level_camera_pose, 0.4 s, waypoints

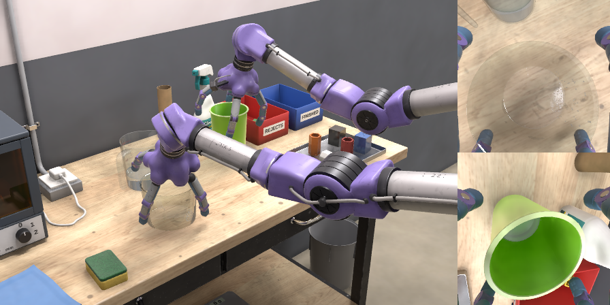R -8 663 1604, -23 95 22, 0 -22 97, 170, tips 0 -95 179, 95 0 179, 0 95 179, -95 0 179. L -163 720 1258, -14 86 49, 54 -35 77, 195, tips 0 110 179, 110 0 179, 0 -110 179, -110 0 179. Camera 1709, -1 44 90, 100 1 0
R498666651477595522500478597170t500500500i500500500m500500500r500500500 L459680564486586549554465577195t500500500i500500500m500500500r500500500

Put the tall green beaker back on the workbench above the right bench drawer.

R503649647479595523500476597170 L458662553487585550560467573195t500501500
